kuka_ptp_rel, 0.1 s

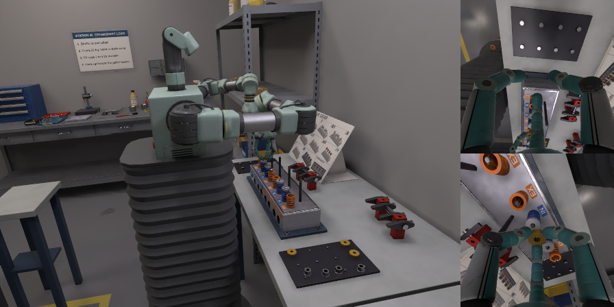R joints 86 0 -88 104 -131 115 126, 371 91 174, 0 -1 -100, -50 87 0, 21, tips 0 -18 146, 15 9 145, -17 10 146. L joints 91 72 -83 124 -126 119 47, 377 359 224, 0 0 -100, 82 57 0, 41, tips 0 28 146, 25 -14 146, -25 -14 147. Torso joints 455. Base. Camera 34 -1056 625, 15 93 -34, 98 -18 -6

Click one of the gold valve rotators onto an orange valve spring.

R: PTP_REL {A1 0.14, A2 -3.58, A3 -0.26, A4 -5.00, A5 0.20, A6 -0.54, A7 -1.12}
R: GRIP(6.4)
L: GRIP(40.7)
